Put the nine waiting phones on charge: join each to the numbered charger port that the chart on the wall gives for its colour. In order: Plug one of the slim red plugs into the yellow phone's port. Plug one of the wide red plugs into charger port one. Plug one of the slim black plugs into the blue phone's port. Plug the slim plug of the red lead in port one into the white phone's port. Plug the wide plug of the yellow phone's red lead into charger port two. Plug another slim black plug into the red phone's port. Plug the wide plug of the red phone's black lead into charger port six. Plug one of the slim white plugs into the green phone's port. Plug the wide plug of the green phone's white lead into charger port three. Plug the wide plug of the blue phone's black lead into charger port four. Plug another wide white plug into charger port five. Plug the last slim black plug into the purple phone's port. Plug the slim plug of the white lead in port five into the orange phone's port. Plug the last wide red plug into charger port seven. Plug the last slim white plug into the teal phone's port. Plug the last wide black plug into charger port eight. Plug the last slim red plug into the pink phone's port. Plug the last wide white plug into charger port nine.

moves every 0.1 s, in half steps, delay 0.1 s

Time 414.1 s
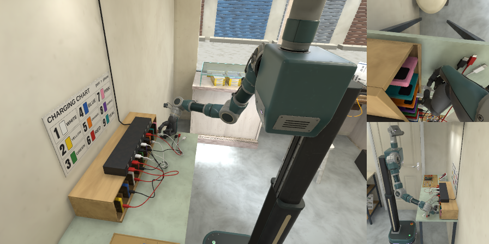C533 R471669480437513423520598501002t519534606i519557608m507544565r490542557l478541552e563621467

R495500497500500503500
R488502494t500503499i500496498
R483502495m500500499
R488502497t500504499i500495498r500501499
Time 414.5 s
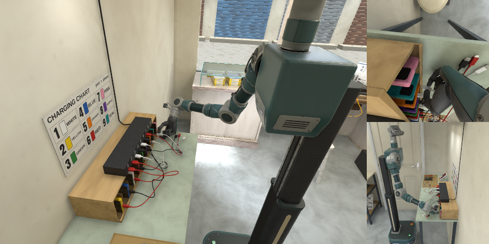C533 R470669480437512423518598501002t518534606i519557607m507544565r490542557l478541552e562621467

R492498499i501495498l500501499
R499498498m500501499
hold
hold
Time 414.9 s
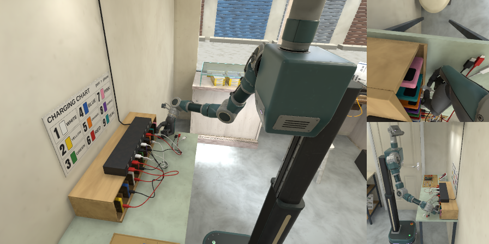C533 R468670480437512423518598501002t518534607i519557608m507545564r490543557l478542551e560620467

hold
R502500499
R502502499500498497500
R499500498
R496498498
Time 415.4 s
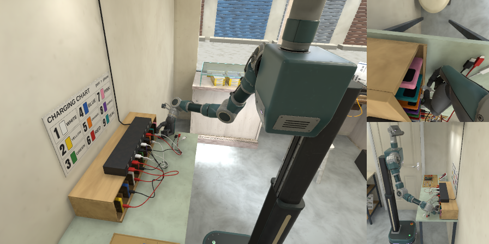C533 R468670480438513423519598501003t518534607i519557608m507545563r490543556l478542551e560620468

R494498499
hold
R497498500
R496498498
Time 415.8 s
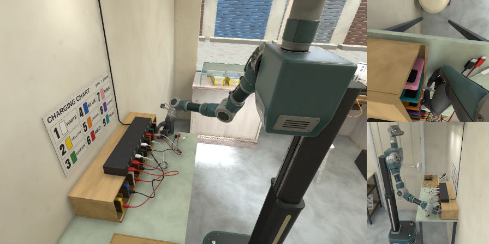C533 R467670480438513423520598501003t518534607i519557608m507545563r490543556l478542551e558620468

R496496498t501505497i501495497
Rt501507497i501494497
R499498498i501493496r500500499
Rt502508496i502492495
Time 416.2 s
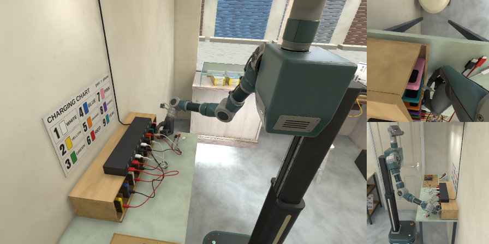C533 R466670480438513423520598501002t518534606i519557608m507545563r490543556l478542551e558619468

Rt502510496i502491495
Rt502513494i502488493
R496496498t503519490i503483489
R490496497t503519488i503482487
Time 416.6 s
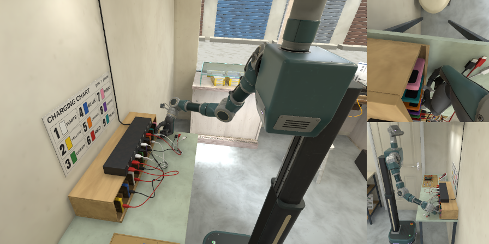C533 R466670480438513423520598501002t518534606i520557608m507545563r490543556l478542551e558619468

R486494498t503519488i502481486
R486496498t504520488i504481487
R486498498
R486498498
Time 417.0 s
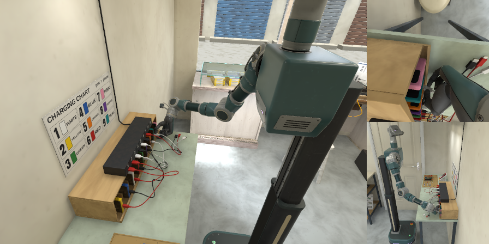C533 R466670480438513423520598501002t517535606i518557608m507545563r490543556l478542551e556619469

hold
hold
hold
R489498496505500506500
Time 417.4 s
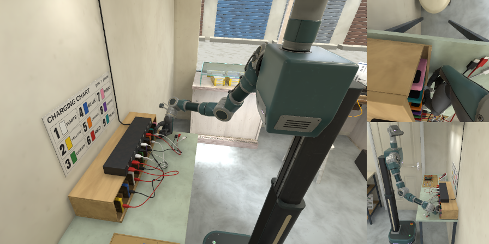C533 R465670480438513423520598501002t517535607i518558608m507545563r490543556l478542551e556618469

R489500496510500510500i505480486
R486500496514500512500t505521487
R486500496513500510500
R488498494509500508500
